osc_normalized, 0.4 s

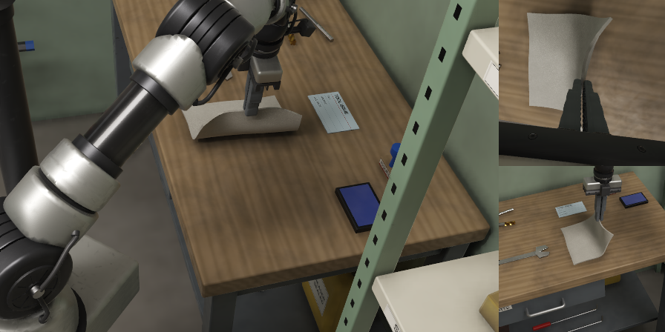R 40 633 928, -8 9 -99, 67 -74 -12, 4. Camera 458 -349 1868, -26 64 -72, 88 47 9

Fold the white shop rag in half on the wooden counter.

[-0.065, 0.048, 0.031, 0.013, 0.011, 0.028, 1.00]
